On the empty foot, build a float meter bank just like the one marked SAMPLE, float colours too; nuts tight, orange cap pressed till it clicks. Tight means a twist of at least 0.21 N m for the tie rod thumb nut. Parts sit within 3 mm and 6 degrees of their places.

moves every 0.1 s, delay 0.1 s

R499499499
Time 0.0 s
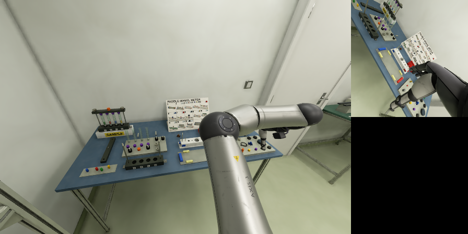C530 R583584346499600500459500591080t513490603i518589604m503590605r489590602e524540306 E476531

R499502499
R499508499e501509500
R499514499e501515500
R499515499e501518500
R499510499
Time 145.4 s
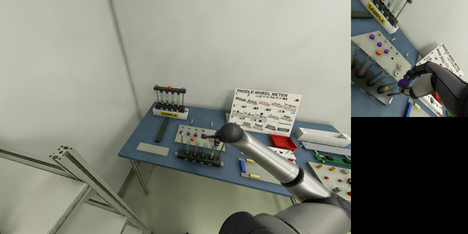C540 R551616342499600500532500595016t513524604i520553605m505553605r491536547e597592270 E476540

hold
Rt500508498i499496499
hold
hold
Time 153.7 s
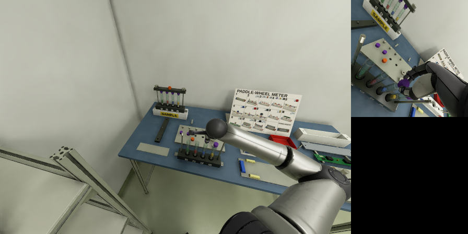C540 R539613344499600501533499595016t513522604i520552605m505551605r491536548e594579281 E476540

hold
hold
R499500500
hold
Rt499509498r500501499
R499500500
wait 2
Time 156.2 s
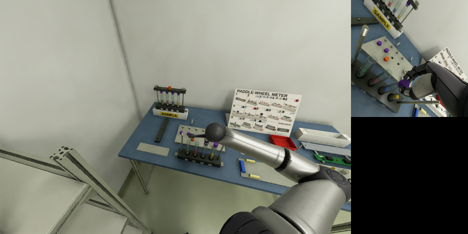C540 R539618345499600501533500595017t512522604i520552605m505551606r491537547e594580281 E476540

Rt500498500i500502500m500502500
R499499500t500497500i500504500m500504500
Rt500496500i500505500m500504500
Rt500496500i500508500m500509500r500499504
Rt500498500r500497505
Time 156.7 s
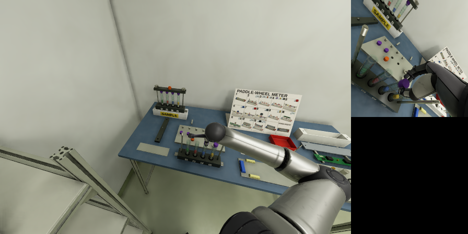C540 R539618345499600501533500595026t512518605i520557605m505556606r491537547e594579281 E476540

Rr500498505
Rr500499504
R499495501500501500500r500500504
R498486503
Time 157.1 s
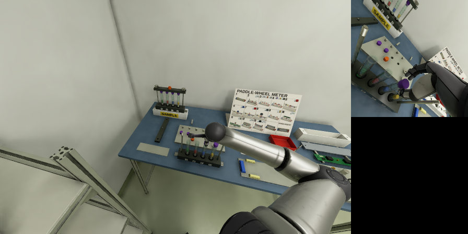C540 R539618345499600501533500594033t512517604i520562605m505562606r491534553e594579281 E476540

R495480511500502500500t500498500i500502500m500501500
R490480523500502500500
R486487537500503500500
R482497548500504500500e469446534
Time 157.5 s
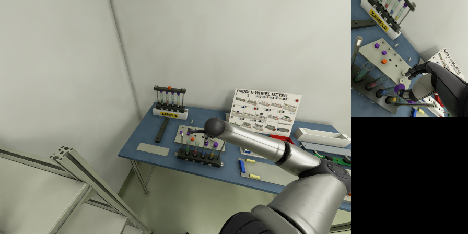C540 R537612350499600501535500594035t512515604i520563605m505563606r491534555e591568287 E476540

R480507552500504500500e460453537
R478518552500504500500e456466538
R479528549501504500500
R481538547501504500500
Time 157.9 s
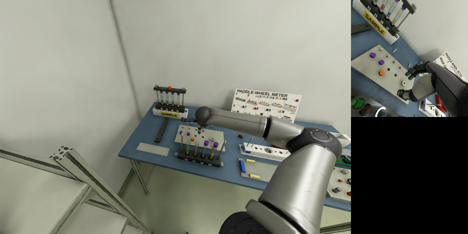C540 R532614364499600500539500592036t512515604i520564605m505563606r491534555e581556296 E476540

R483545545501504500500
R483549543501504501500
R484551540501504501500
R486552536501505500500
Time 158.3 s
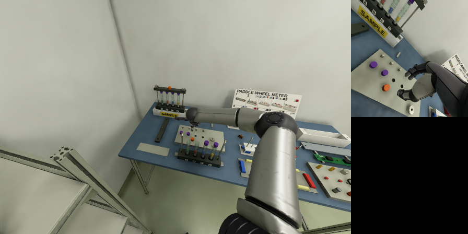C540 R525630382499600500544500590036t512515604i520564605m505563606r491534555e560556311 E476540

R489549528501504500500e462532520
R493542518501503500500
R497530508501502500500
R500516502
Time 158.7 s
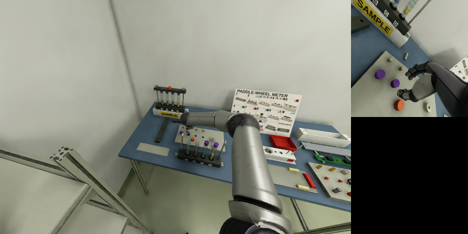C540 R522646391499600500547500588036t512515604i520564605m505563606r491534555e549566316 E476540

hold
hold
hold
hold
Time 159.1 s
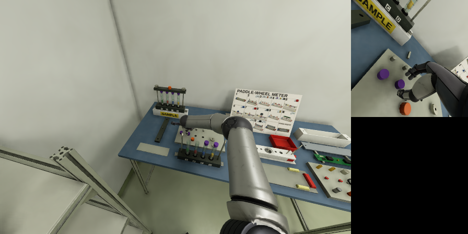C540 R522648391499600501548500588036t512515604i520564605m505563606r491534555e549567317 E476540

hold
hold
R500498498
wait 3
R500504500
R499509500t500505500i500496500m500495500
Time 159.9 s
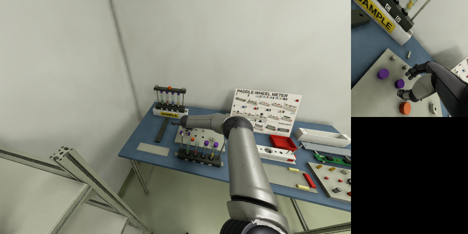C540 R522648391499600501548500588036t512515604i520564605m505563606r491534555e549567317 E476540

R499513500t500506500i500495500m500494500
R499513499i500495500m500494500
Rt500505500i500495500m500494499
R500504499t500504500i500495500m500494499
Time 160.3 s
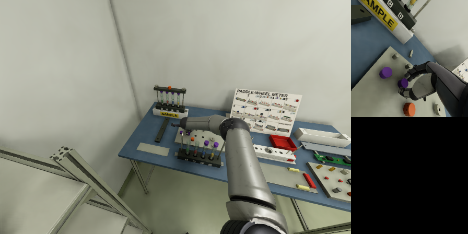C540 R522653391499600501548500588023t512521605i520558605m505556606r491534555e547569317 E476540

Rt500504500i500495500m500494500
Rt500504500i500495500m500495500
Rt500499500i500495500m500501500
R499499499t500503499i500499499m500498499
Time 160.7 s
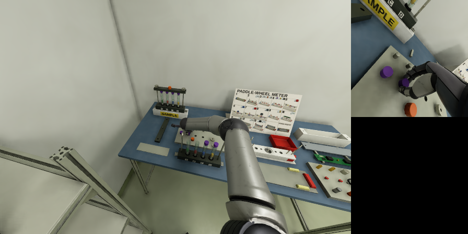C540 R522653392499600501548500588018t512522605i520553606m505553606r491534555e547569318 E476540

Rt501508498i499498499m500496498r500500499
Rr500500497
hold
Rr500500498
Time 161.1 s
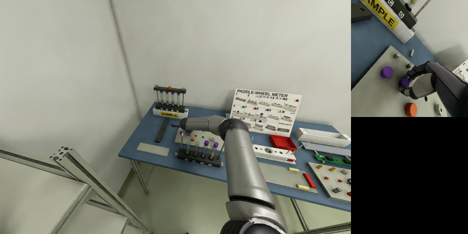C540 R522653391499600501548500588017t513523604i520553605m505552605r491534553e547569317 E476540

R500493498r500500498
R500482498500499500500r500500498
R501469492500497500500
R502459482500495500500r500501498
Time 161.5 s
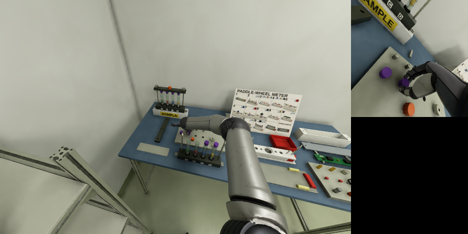C540 R522649391499600501547500588017t513523604i520553605m505552605r491534551e549566317 E476540

R503453471500492500500e539470482
R505450463500491500500e547473476
R505450458500490500500t500508498i500496499
R505450456500490500500t500509498m500496499r500501499
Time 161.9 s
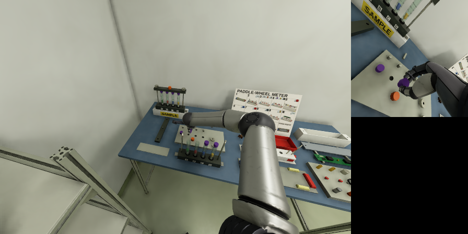C540 R524633381499600501539499592017t513523604i520553605m505552605r491535549e563557310 E476540

R505451454499490500500r500501498
R505452453499490500500m500495498
R505456452499490500500
R505461451499490500500
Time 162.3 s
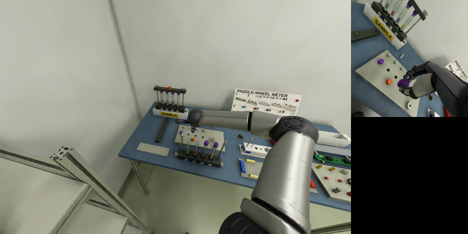C540 R526617366499600501528499596016t512524604i520553605m506552605r491536547e578554299 E476540

R505471452499491499500
R505483454499492499500
R504496462500493499500
R503507472499495500500
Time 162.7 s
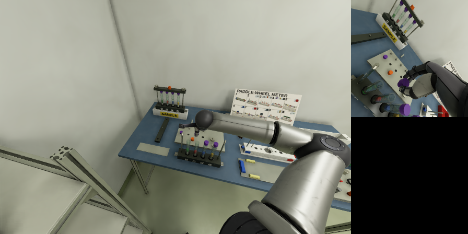C540 R528610351499600501518499598016t512524604i520553605m506552605r491536547e588562289 E476540

R501510484499497500500
R500508492
hold
hold
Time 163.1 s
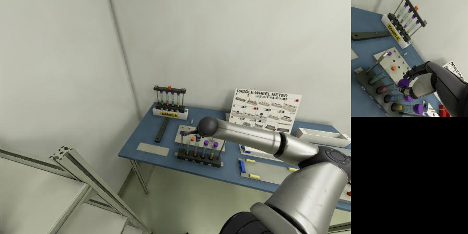C540 R528613347499600500516500599016t512524604i520553605m506552605r491536547e591567287 E476540

hold
hold
hold
hold
R499500500
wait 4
R499500500501499500500
R499501500
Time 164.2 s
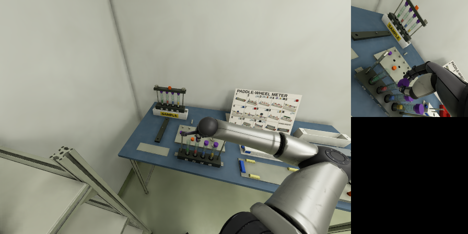C540 R528613347499600500516500599016t512524604i520553605m506552605r491536547e591567287 E476540

R499503500
R499504499
R499505499
R499506499
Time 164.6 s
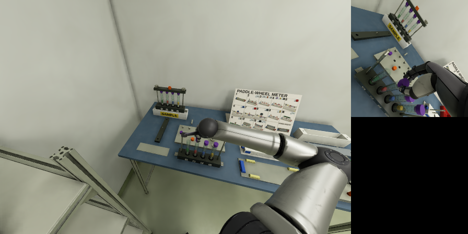C540 R528615347499600501515499599016t512524604i520553605m506552605r491536547e591568287 E476540

R500506500
R500506500
R499505500
R499505499
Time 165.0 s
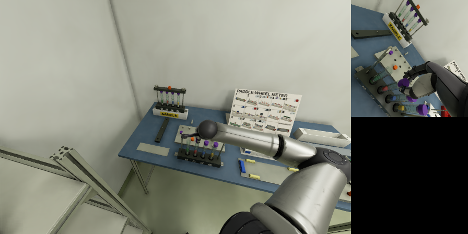C540 R528617347499600501515500599016t512524604i520553605m506552605r491536547e591568287 E476540

hold
hold
hold
hold
Rt501504499i499498499m500498499
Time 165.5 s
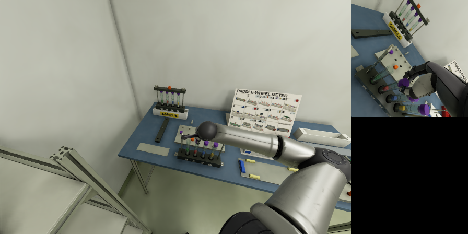C540 R528618347499600501515499599016t512524604i520553605m506552605r491536547e591568287 E476540

R499500500500499500500t500499500i500499500m500499500
Rt500498500i500502500m500501500
Rt500498500i500503500m500503500
Rt500497500i500504500m500504500
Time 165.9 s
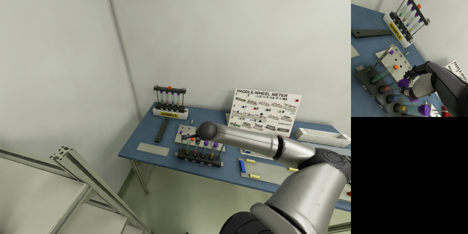C540 R528618347499600501514499599019t513521605i520554605m506553606r491536547e591568287 E476540

Rt500494500i500507500m500509500r500499502
Rt500496500i500506500r500499504
Rr500499504
Rr500499505
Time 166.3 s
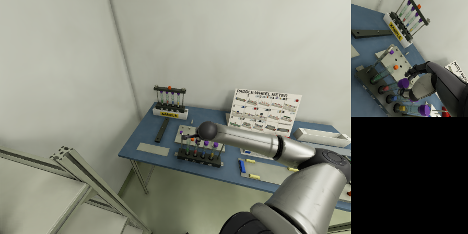C540 R528618347499600501514499599032t512517605i520561605m506562605r491535550e591569287 E476540

Rr500499504
R498494501500499500500
R497486503500497500500
R494480512500495499500t500498500i500502500m500501500r500500501
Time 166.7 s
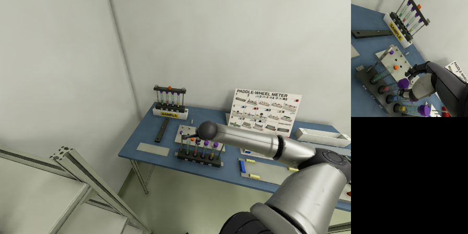C540 R528617348498600501513500599033t512517605i520562605m506563605r491534555e591568287 E476540

R489480524500492499500e490478511
R484487538500489500500t500499500
R480498548500487500500
R478508553500485500500
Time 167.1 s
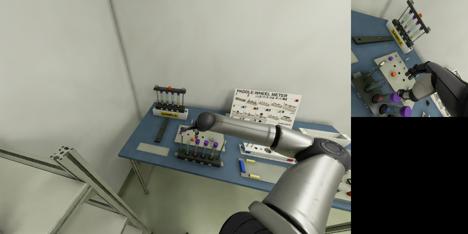C540 R524612358499600500502500600036t512515605i520564605m506563606r491534555e585559292 E476540

R478518553500485500500
R479528551501484500500
R480537549501484501500
R481544546501484501500
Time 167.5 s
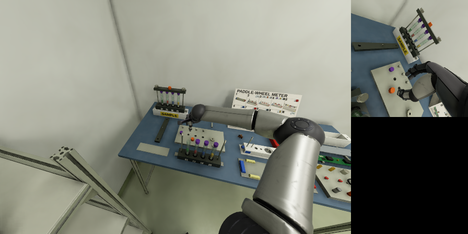C540 R517620375499600499484501599036t512515605i520564605m506564606r491534555e573553303 E476540

R481548545501483501500
R482550542501483500500e460530529
R484551538501483500500e463541526
R488549529501486500500
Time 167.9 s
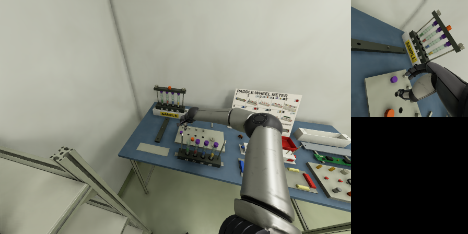C540 R511636390499600499466501594036t512515605i520564605m506564606r491534555e559562313 E476540

R493542519501489501500
R497530509502493501500
R500517503
R501506500501499500500
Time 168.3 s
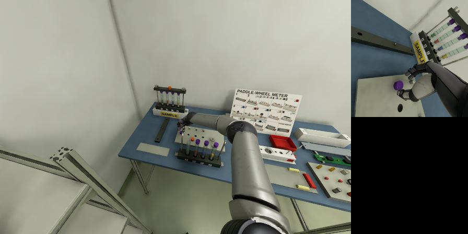C540 R510648395499600499456500590036t512515605i520564605m506564606r491534555e553572316 E476540

R500501499
hold
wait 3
R500498498
hold
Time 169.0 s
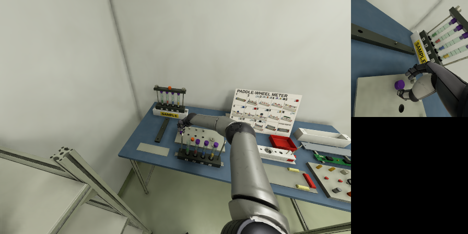C540 R510649395499600500456500590036t512515605i520564605m506564606r491534555e553572316 E476540

hold
hold
R499503499
R499508498t500505500i500496500m500495500
R499512498t500506500i500495500m500494500
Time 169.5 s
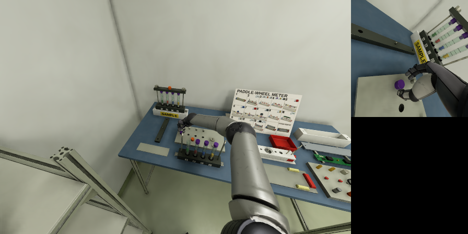C540 R510650395499600500456500590034t512516605i520563605m506562606r491534555e553573316 E476540

R500513499i500495500m500494500
Rt500505500i500495500m500494500
R499504499t500504500i500495500m500494500
Rt500504500i500495500m500494500
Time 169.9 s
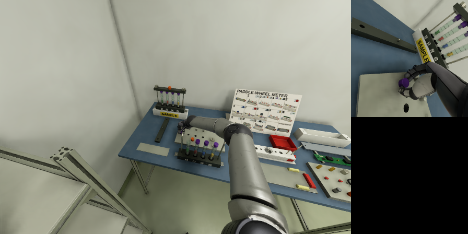C540 R510653395499600499456500590020t512523605i520556605m506554606r491534555e552574316 E476540

Rt500499500i500495500
Rt500499500i500495500m500500499
Rt500503500i499499500m500497499
Rt501509498i499499499m499496498r500500499
